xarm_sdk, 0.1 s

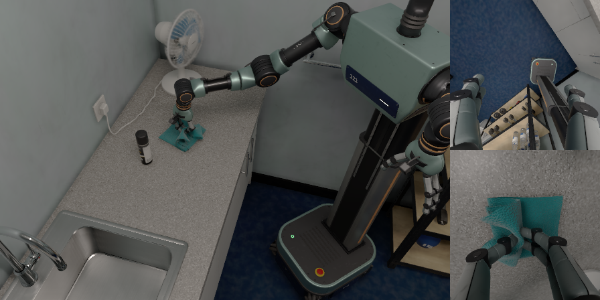R 586 -490 64, 3 -16 -99, 48 -86 15, 1, tips 0 -19 145, 12 0 145, -12 0 146. L 315 326 443, 0 0 -100, 0 -100 0, 126, tips 0 75 145, 12 -74 147, -12 -74 147. Camera 1008 593 1211, -34 -58 -74, -87 49 1
right.set_servo_cartesian([586.0, -489.8, 64.4, 171.1, 2.9, 28.7])
right.set_gripper_position(9)
right.move_thumb(0.0, -18.8, 144.6)
right.move_index(11.5, -0.3, 144.9)
right.move_middle(-11.5, -0.5, 145.6)
left.set_servo_cartesian([314.5, 325.8, 443.0, -180.0, 0.1, 0.0])
left.set_gripper_position(850)
left.move_thumb(0.0, 75.2, 145.4)
left.move_index(11.5, -74.1, 146.5)
left.move_middle(-11.5, -74.1, 146.5)

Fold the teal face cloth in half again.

right.set_servo_cartesian([593.1, -499.4, 52.6, 170.5, 3.1, 28.6])
right.set_gripper_position(0)
right.move_thumb(0.0, 10.7, 129.2)
right.move_index(11.5, -20.9, 132.5)
right.move_middle(-11.5, -22.6, 132.0)
left.set_servo_cartesian([314.7, 325.9, 442.8, -180.0, 0.0, 0.0])
